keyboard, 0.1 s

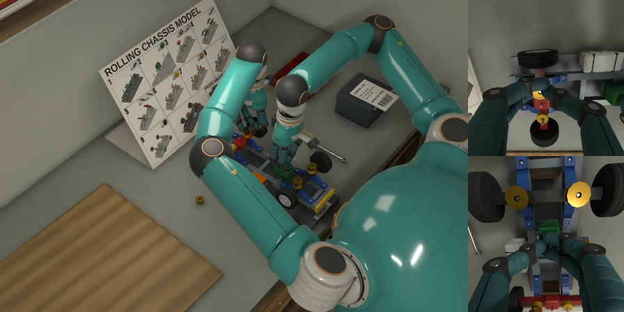R 115 1208 1074, -1 100 0, -62 0 -78, 0, tips 0 -8 144, 12 4 143, -12 4 143. L 31 1196 1181, 1 100 1, 71 0 -70, 0, tips 0 2 141, 12 -4 139, -12 -24 152. Base. Camera 1315, -1 74 67, 100 1 0

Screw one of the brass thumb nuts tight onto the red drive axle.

L> a1 r3 s1 thumb 0 8 6 middle 0 -7 3
